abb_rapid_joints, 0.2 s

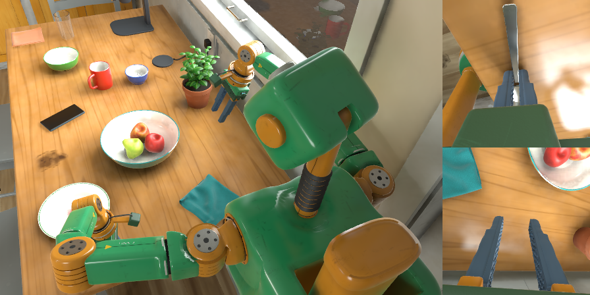R joints 105 2 -90 28 -75 85 -70, 520 -41 224, 22 26 -94, 97 8 25, 33. L joints 96 78 -122 94 -78 64 -92, 304 321 16, -5 -19 -98, 98 -21 -1, 6. Torso joints 728. Camera -220 303 916, 63 -30 -72, -41 -91 3
T_ROB_R: MoveAbsJ [104.7,2.5,-90.1,27.8,-75.5,84.7,-70.1], vmax, fine, tool0;
T_ROB_R: g_MoveTo 32.7;
T_ROB_L: MoveAbsJ [95.9,78.2,-122.0,94.4,-78.2,64.1,-91.6], vmax, fine, tool0;
T_ROB_L: g_MoveTo 6.5;
Set_torso [727.6];

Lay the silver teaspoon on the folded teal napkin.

T_ROB_R: MoveAbsJ [104.7,2.8,-90.1,28.3,-75.5,84.7,-69.9], vmax, fine, tool0;
T_ROB_L: MoveAbsJ [99.5,80.4,-119.9,96.9,-78.8,69.6,-90.2], vmax, fine, tool0;
T_ROB_L: g_MoveTo 0.2;
